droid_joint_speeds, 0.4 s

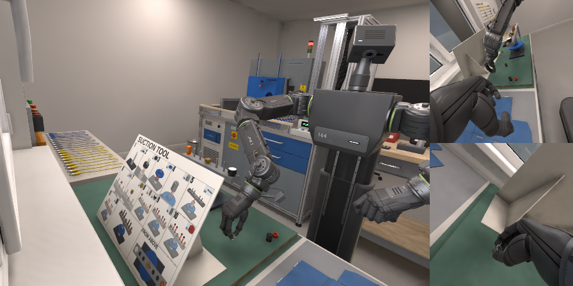R joints 86 14 -117 74 52 -58 95, 627 -56 859, 0 0 -100, 97 -22 0, 7, tips 13 31 104, 20 51 105, 5 50 105, -8 34 53, -18 33 48. L joints 67 71 -72 113 106 -57 -17, 440 212 982, -21 -16 -96, -57 82 0, 17, tips 14 -19 90, 14 -60 92, 5 -37 62, -8 -34 55, -18 -33 50. Torso joints 742. Base. Camera 1056 289 1273, -66 -70 -27, -74 67 8

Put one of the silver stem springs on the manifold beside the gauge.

[0.05, 0.08, 0.00, 0.13, 0.01, 0.00, -0.04, 1.00, 0.000, 0.000, 0.000, 0.000, 0.000, 0.000, 0.000, 0.000, 0.000, 0.000, 0.000, 0.000, 0.000, 0.000, 0.000, 0.00, 0.00, 0.00, 0.00, 0.00, 0.00, 0.00, 0.79, 0.000, 0.000, 0.000, 0.000, 0.000, 0.000, 0.000, 0.000, 0.000, 0.000, 0.000, 0.000, 0.000, 0.000, 0.000, 0.000, 0.000, 0.000, 0.000]
